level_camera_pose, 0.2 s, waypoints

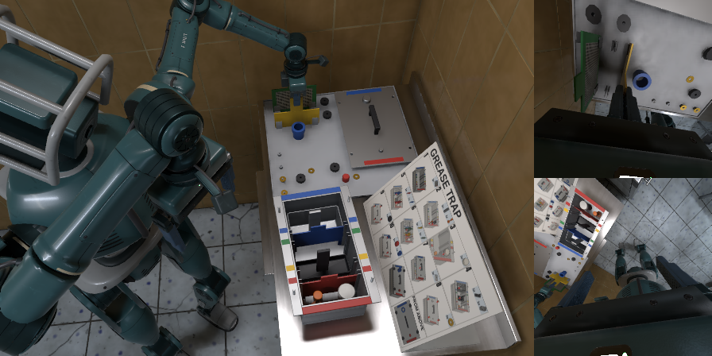R -138 582 335, 0 100 0, -58 0 -82, 110. L 19 1019 981, -1 100 0, 7 0 -100, 3. Base. Camera 1144, -6 83 56, 100 7 0
R465645334500600500442500418110 L505755495499600500507500400003 B500500500

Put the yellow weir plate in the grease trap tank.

L505755495500600500507500400000
